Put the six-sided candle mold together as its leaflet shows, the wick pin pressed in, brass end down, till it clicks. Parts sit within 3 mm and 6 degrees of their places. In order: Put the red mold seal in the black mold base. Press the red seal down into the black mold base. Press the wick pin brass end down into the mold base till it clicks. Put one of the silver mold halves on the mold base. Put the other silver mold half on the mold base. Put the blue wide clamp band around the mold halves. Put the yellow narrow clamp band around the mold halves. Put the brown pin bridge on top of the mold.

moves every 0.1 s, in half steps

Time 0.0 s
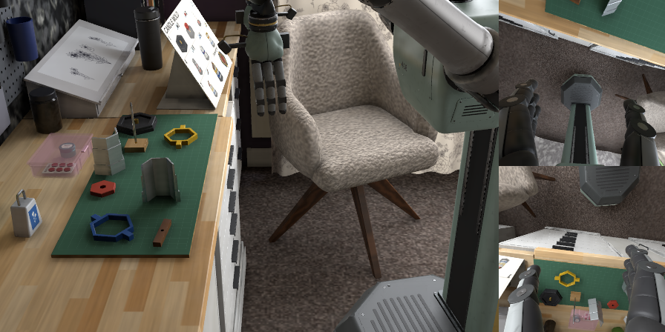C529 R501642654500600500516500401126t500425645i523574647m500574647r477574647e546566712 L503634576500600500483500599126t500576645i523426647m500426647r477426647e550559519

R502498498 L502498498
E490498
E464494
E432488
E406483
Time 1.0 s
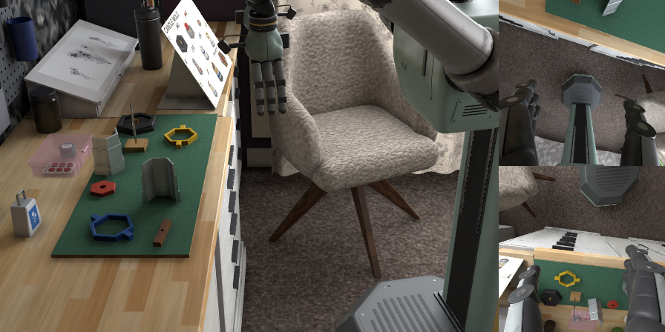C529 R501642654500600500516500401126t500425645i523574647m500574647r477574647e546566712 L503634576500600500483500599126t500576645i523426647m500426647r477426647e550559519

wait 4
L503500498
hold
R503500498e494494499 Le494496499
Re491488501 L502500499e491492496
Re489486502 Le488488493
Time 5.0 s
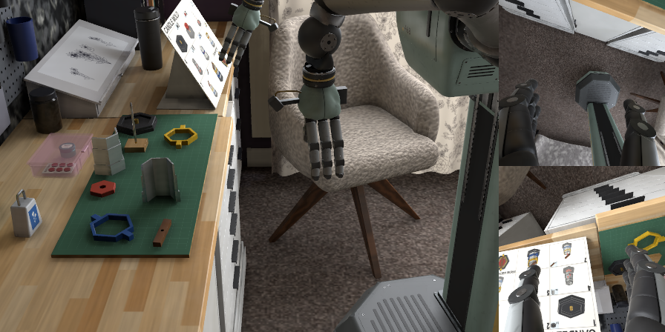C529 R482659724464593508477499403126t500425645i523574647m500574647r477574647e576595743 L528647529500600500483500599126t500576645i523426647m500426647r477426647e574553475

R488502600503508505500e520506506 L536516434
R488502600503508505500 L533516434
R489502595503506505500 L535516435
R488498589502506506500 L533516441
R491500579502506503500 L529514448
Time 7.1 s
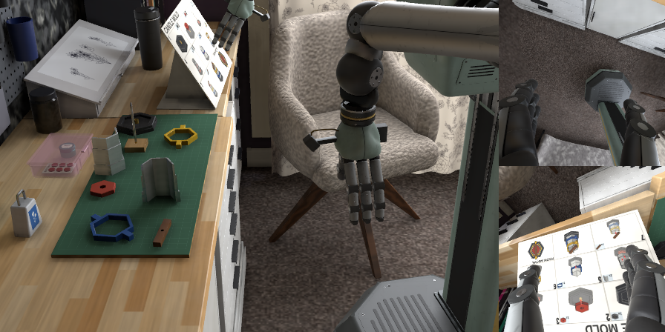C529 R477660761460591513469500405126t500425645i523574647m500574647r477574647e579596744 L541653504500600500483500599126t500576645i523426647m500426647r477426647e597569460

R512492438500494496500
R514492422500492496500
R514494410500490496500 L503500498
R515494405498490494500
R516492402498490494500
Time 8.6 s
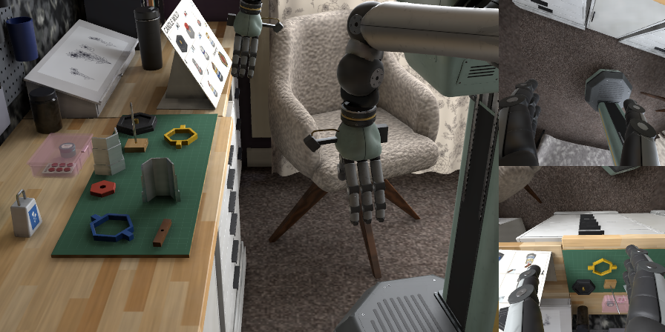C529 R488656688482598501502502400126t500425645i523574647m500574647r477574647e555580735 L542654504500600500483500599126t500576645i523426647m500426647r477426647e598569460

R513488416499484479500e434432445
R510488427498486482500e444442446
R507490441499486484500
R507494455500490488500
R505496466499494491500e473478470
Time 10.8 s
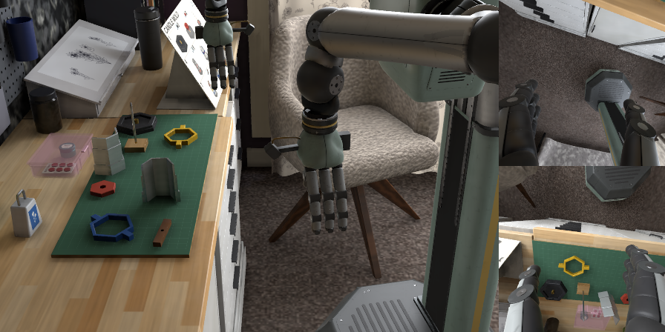C529 R471654661500600500516500401126t500425645i523574647m500574647r477574647e522565714 L522654497500600500483500599126t500576645i523426647m500426647r477426647e581569454

B554509500
B554509501
B553508501
B551508500
B546507500
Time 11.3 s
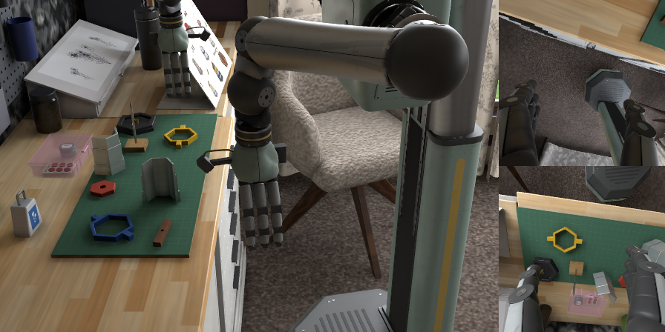C529 R443654651500600500516500401126t500425645i523574647m500574647r477574647e494565705 L494654487500600500483500599126t500576645i523426647m500426647r477426647e553569445

B539506500
B531504500
B521503500
B511502500
hold
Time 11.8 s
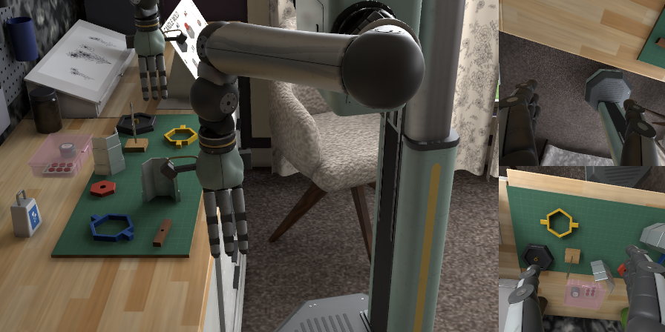C529 R431654647500600500516500401126t500425645i523574647m500574647r477574647e480565701 L482654484501600500483500599126t500576645i523426647m500426647r477426647e539569440

hold
hold
hold
hold
hold
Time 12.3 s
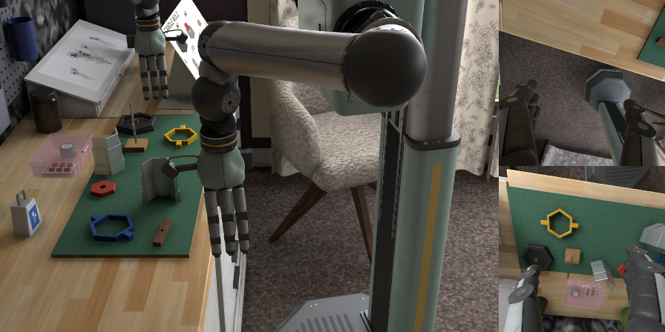C529 R432654648500600500516500401126t500425645i523574647m500574647r477574647e480565700 L483654484500600500483500599126t500576645i523426647m500426647r477426647e539569440

hold
hold
hold
hold
E507509
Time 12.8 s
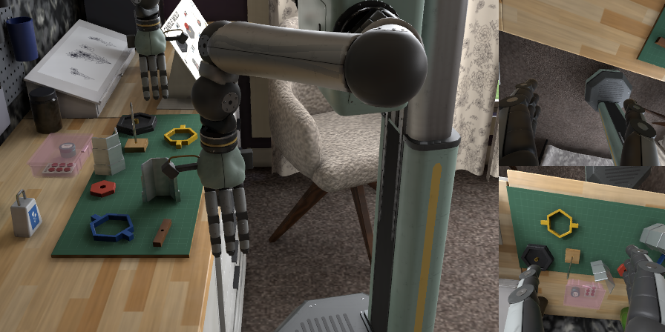C529 R432654648500600500516500401126t500425645i523574647m500574647r477574647e480565700 L483654484500600500483500599126t500576645i523426647m500426647r477426647e539569440

E523528
E538546
E541548
E528533
hold
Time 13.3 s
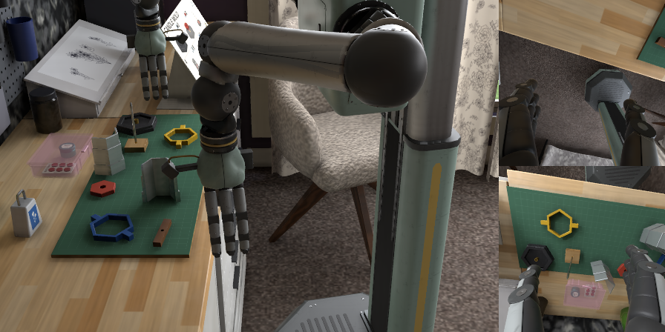C529 R432654648500600500516500401126t500425645i523574647m500574647r477574647e480565700 L483654484500600500483500599126t500576645i523426647m500426647r477426647e539569440

hold
hold
hold
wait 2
R496504484500496500500t500502500i500498500m500498500r500498500
R489510468500494500500t500506500i500494500m500494500r500494500
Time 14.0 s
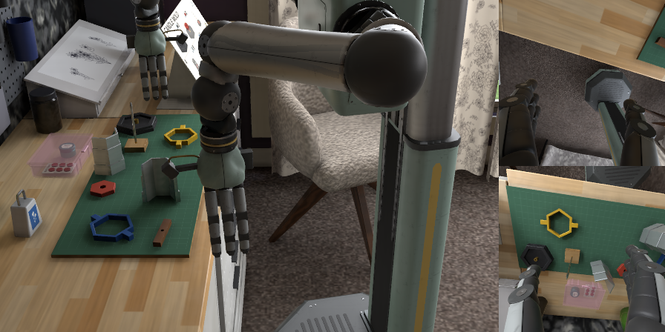C529 R432654647500600500516500401126t500425645i523574647m500574647r477574647e479565699 L483654484500600500483500599126t500576645i523426647m500426647r477426647e539569440

R481514449500490500500t500509500i500491500m500491500r500491500
R476518436500486500500t500510500i500490500m500490500r500490500
R472522427500484500500t500510500i500490500m500490500r500490500
R470524423498484501500t500508500i500490500m500490500r500490500
R470524423498484501500t500507499i500496499m500496499r500496499e452498427
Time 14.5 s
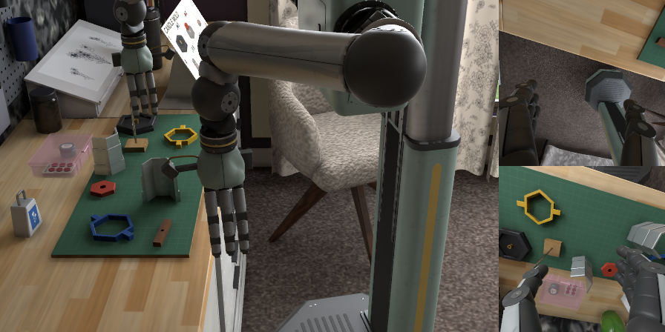C529 R424660629500600500529500404102t500438646i523559647m500559647r477559647e466565685 L483654484500600500483500599126t500576645i523426647m500426647r477426647e539569440

R470524423501484502500t500506499i500496499m500496499r500496499
R472522427501484502500t500501500i500501500m500501500r500501500
R474520433498486501500t500504502i500494501m500494501r500494501
R478516442498488501500t500498500i500498500m500498500r500498500
R482514451498490501500t500502499i500497500m500497500r500497500
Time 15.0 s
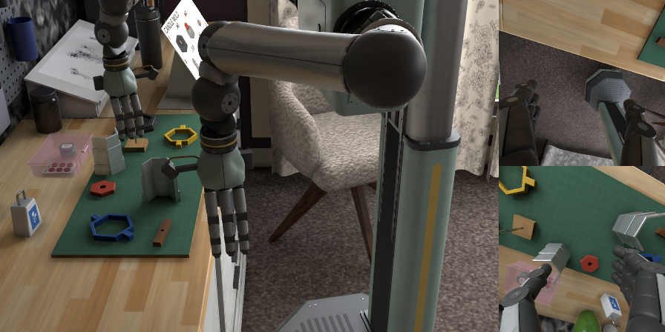C529 R417666611500600500541500409094t500443646i523554647m500554647r477554647e456566666 L483654483500600500483500599126t500576645i523426647m500426647r477426647e539569440

R487510464498492501500t500504499i500499500m500499500r500499500
R489508474499494503500t500518499i500492500m500492500r500492500
R495504487t500501500i500501500m500501500r500501500
Rt500498500i500502500m500502500r500502500
R502498504500500500500i500504500m500504500r500504500
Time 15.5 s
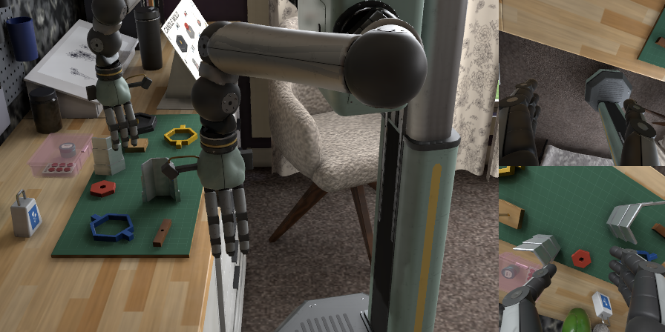C529 R414668603499600500546500411082t500451645i523550647m500550647r477550647e454568660 L483654483500600500483500599126t500576645i523426647m500426647r477426647e539569440

hold
R501500502t500501500i500499500m500499500r500499500
R495508498500498500500t500506500i500496500m500496500r500496500
R487518495500494500500
R478532490500492500500i500496500m500496500r500496500
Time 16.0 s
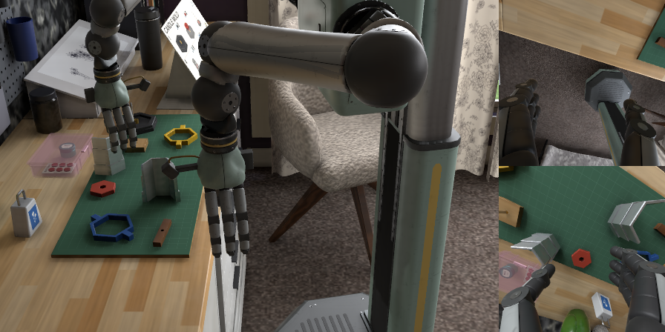C529 R412670603500600500548500412083t500449645i523550647m500550647r477550647e453569658 L483654484500600500483500599126t500576645i523426647m500426647r477426647e539569440

R470542486500490500500i500496500m500496500r500496500
R468548485500488500500i500496500m500496500r500496500
R468552485500490500500i500496500m500496500r500496500e486530452
R471552488498492501500t500502500
R478550494499494503500t500503500
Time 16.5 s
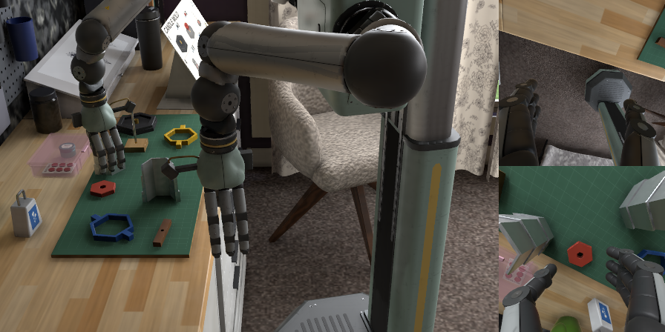C529 R404682599501600500555500416077t500451645i523545647m500545647r477545647e449577647 L483654484500600500483500599126t500576645i523426647m500426647r477426647e539569440

R485546500i500498500m500498500r500498500e492546480
R491540504500498500500t500512499i500493500m500493500r500493500e494546490
R496530506t500501500i500499500m500499500r500499500
R499520503t500506500i500497500m500497500r500497500
R501510502t500496500i500503500m500503500r500503500
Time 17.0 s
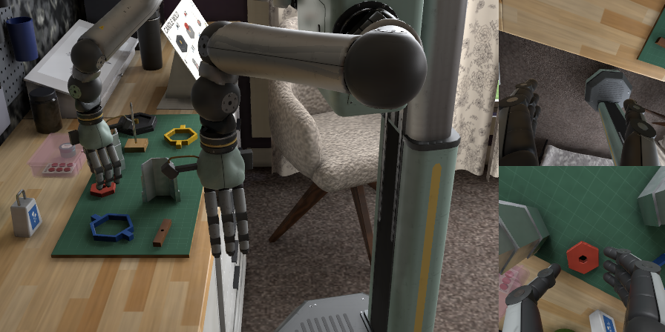C529 R400694599501600500557500418066t500457645i523541647m500541647r477541647e448586644 L483654484500600500483500599126t500576645i523426647m500426647r477426647e539569440

hold
hold
R501498502
hold
hold
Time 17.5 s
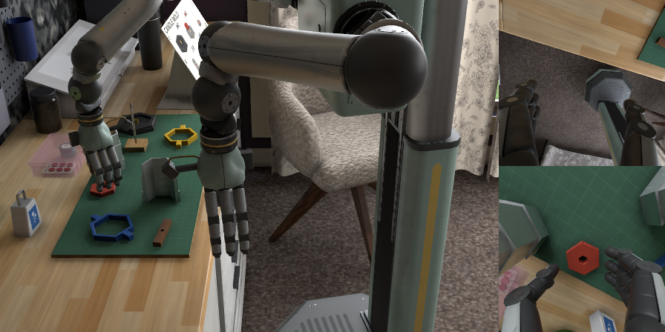C529 R400694598500600500557500418071t500455645i523544647m500544647r477544647e448586644 L483654484500600500483500599126t500576645i523426647m500426647r477426647e539569440

R503504501
R503510501
R503514501
R503516501499500503500
R501516502
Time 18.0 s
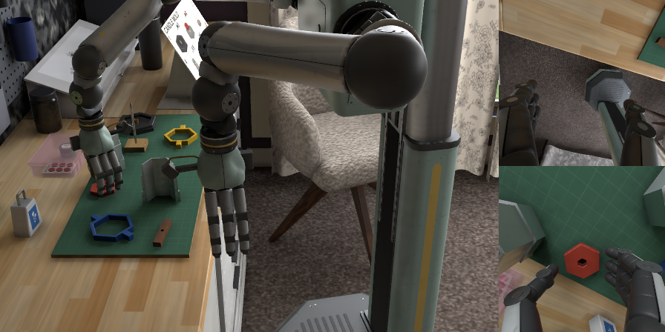C529 R400697598500600500557500418071t500454645i523544647m500544647r477544647e448588644 L483654483500600500483500599126t500576645i523426647m500426647r477426647e539569440

R501514502
R503512501
R503508501
R503504501
hold
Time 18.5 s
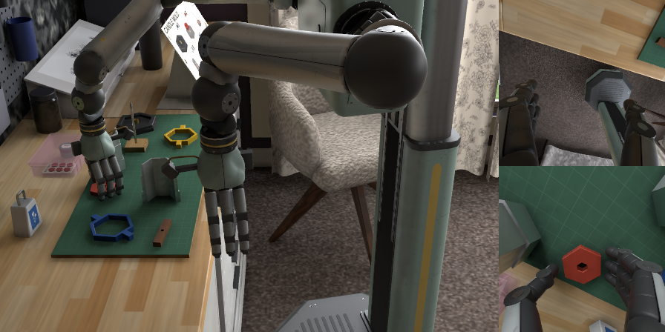C529 R400701598499600500557500418071t500454645i523544647m500544647r477544647e448590643 L483654483500600500483500599126t500576645i523426647m500426647r477426647e539569440

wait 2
Rt500503500i500497500m500497500r500497500
Rt500505500i500495500m500495500r500495500
hold
Rt500505500i500495500m500495500r500495500
Rt500505500i500495500m500495500r500495500
